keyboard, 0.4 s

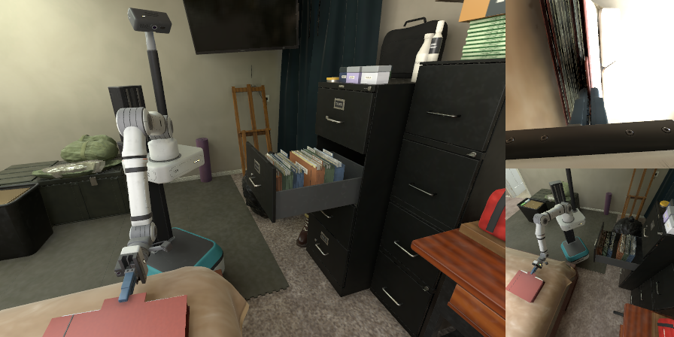R -334 517 424, 18 14 -97, 3 -99 -14, 3. Camera 655, -1 38 92, 100 3 0

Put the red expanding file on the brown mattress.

> f1 w1 z40
